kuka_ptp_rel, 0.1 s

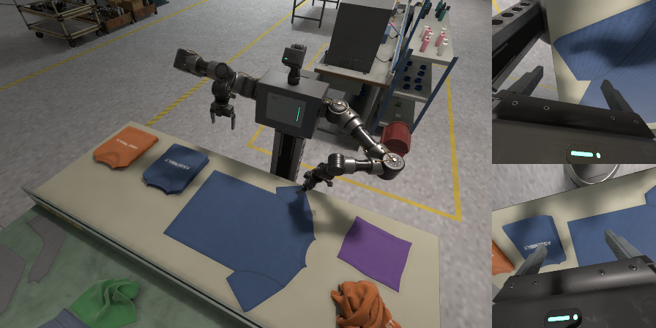R joints 131 45 -92 141 -84 39 -173, 347 -268 1165, 0 0 -100, 0 100 0, 110. L joints 73 57 -84 133 -67 4 68, 342 220 919, -15 -45 -88, 99 -11 -12, 110. Torso joints 760. Base. Camera 1304 328 2016, -63 -30 -72, -44 90 2

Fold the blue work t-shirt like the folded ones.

R: PTP_REL {A1 0.06, A2 -0.02, A3 0.02, A4 -0.02, A5 -0.01, A6 0.08, A7 0.01}
L: PTP_REL {A1 3.87, A2 -3.30, A3 -4.26, A4 0.96, A5 0.06, A6 -1.44, A7 -2.63}
